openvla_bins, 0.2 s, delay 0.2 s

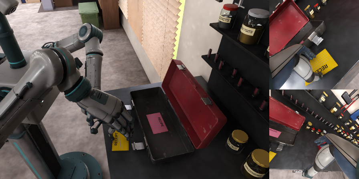R -65 97 531, 1 76 65, 99 9 -11, 93, tips 15 -10 122, 21 103 119, 4 105 123, -13 105 119, -28 101 98. L -65 227 903, 1 76 65, -100 3 -3, 55, tips 16 -11 123, 21 -80 123, 4 -82 123, -12 -74 120, -28 -76 107. Camera 777, -1 -76 -65

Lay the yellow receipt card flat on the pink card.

128 128 128 128 128 128 255 128 128 128 128 128 128 128 128 128 128 128 128 128 128 128 127 115 115 128 128 126 100 128 128 128 128 128 128 128 128 128 128 128 128 128 128 128
